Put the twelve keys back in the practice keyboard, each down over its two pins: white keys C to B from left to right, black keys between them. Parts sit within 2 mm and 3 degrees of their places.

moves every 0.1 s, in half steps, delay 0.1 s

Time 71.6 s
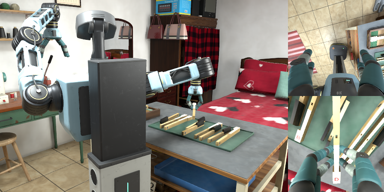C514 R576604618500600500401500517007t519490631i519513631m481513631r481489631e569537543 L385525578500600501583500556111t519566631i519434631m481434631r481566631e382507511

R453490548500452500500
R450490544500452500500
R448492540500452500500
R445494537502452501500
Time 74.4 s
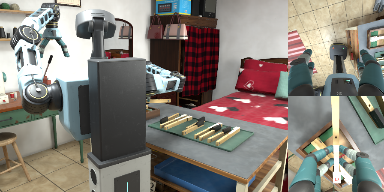C514 R500602653500600499523499403007t519489630i519513630m481513631r481489631e542563592 L385525578500600500583500556111t519566631i519434631m481434631r481566631e382506511

R419496490502452501500
R418498489502452501500
R415498490500454500500
R414500487500456500500
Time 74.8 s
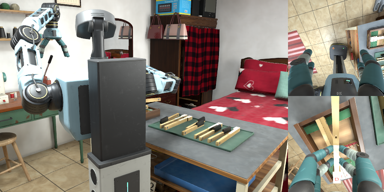C514 R487602652500600500549500413007t519489630i519513630m481513631r481489631e535565596 L385525578500600501583500556111t519566631i519434631m481434631r481566631e382506511

R416504484500460500500
R426512483502466501500
R441518484501474503500
R457524488501484503500
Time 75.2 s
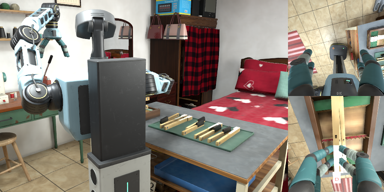C514 R475603650500600499565499424007t519489630i519513630m481513631r481489631e529566599 L385525578500600500583500556111t519566631i519434631m481434631r481566631e382506511

R474528492500492500500
R487520494500496500500
Ri500482491m500480490
R498502496
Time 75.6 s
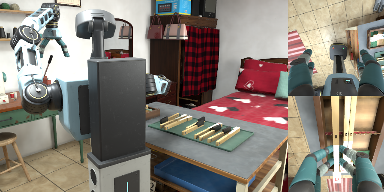C514 R470608649500600499571500429007t519489630i519513630m481513631r481489631e526568599 L385525578500600500583500556111t519566631i519434631m481434631r481566631e382506511

hold
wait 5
R501498496
R501500496503502499500
R501504496
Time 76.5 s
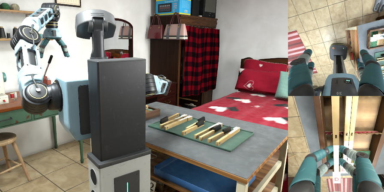C514 R470608649499600499571500430007t519489630i519512630m481513631r481489631e527568599 L385525578500600500583500556111t519566631i519434631m481434631r481566631e382506511

R502504497
R501502498501500498500
hold
R499498497
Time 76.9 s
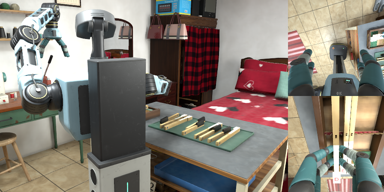C514 R470609649500600500570500429007t519489630i519512630m481513630r481489631e527569599 L385525578500600500583500556111t519566631i519434631m481434631r481566631e382506511

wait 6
R499498497
R498500496
R498502496501502498500
R498504496
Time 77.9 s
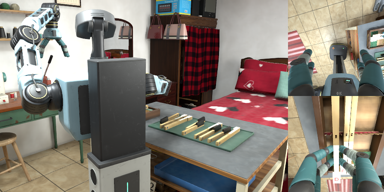C514 R470609649500600500571500429007t519489630i519512630m481513630r481489631e527569599 L385525578500600500583500556111t519566631i519434631m481434631r481566631e382506511

R499504497
R499506497
R499506497501500498500
R499506497504500498500
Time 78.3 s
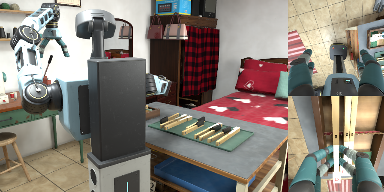C514 R470610649501600500570500428007t519489630i519512630m481513630r481489631e527569599 L385525578500600500583500556111t519566631i519434631m481434631r481566631e382506511

R499504497
R499506497504500498500
R499506497502498497500
R499506497
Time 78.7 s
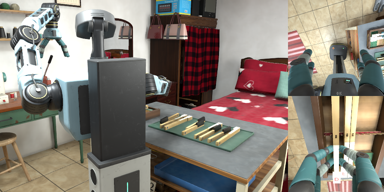C514 R470612649502600502570500428007t519489630i519512630m481513630r481489631e527569599 L385525578500600500583500556111t519566631i519434631m481434631r481566631e382506511

R499506497
R501506496501500498500
R501506496t500510496
hold
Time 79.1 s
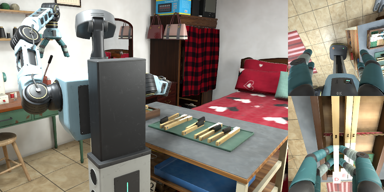C514 R470613649503600502570500429007t519489630i519512630m481513630r481489631e527570599 L385525578500600500583500556111t519566631i519434631m481434631r481566631e382506511

R499502497
hold
hold
hold
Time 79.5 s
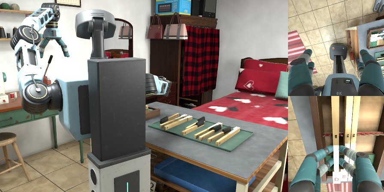C514 R470614649503600503570500429007t519489631i519512630m481513630r481489631e527570599 L385525578500600500583500556111t519566631i519434631m481434631r481566631e382506511

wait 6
Rt500505498i500491496m500490495r500509496
Rt500499500i500499500m500501500r500501500
Rt500498500i500502500m500502500r500498500
Rt500497500i500503500m500503500r500497500
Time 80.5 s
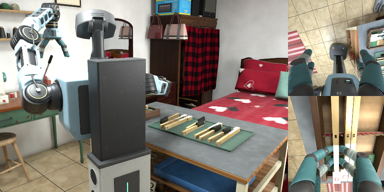C514 R470614649503600503570500429011t519487631i519514631m481515631r481488631e527570599 L385525578500600500583500556111t519566631i519434631m481434631r481566631e382506511

hold
hold
Rt500499500i500499500r500498500
R499496497i500499500r500498500
